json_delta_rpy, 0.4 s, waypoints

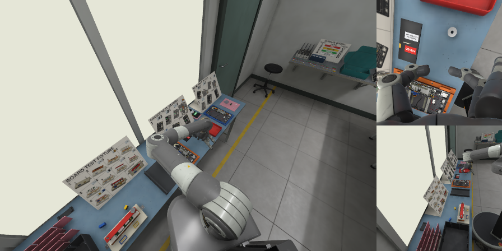R 644 -156 88, 25 0 -97, -67 -72 -18, 40, tips 0 -33 158, 30 124 157, 0 30 160, -30 125 156. Base. Camera 14 134 1061, 62 -19 -76, -29 -96 0

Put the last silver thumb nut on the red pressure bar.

{"arm": {"position": {"x": 46.8, "y": -67.4, "z": -19.1}, "rotation": {"roll": -0.7, "pitch": 13.8, "yaw": -2.2}, "thumb": {"thumb_x": 0.0, "thumb_y": -0.2, "thumb_z": 0.0}, "middle": {"middle_x": 0.0, "middle_y": -0.1, "middle_z": 0.1}, "ring": {"ring_x": 0.0, "ring_y": 0.0, "ring_z": 0.3}}}
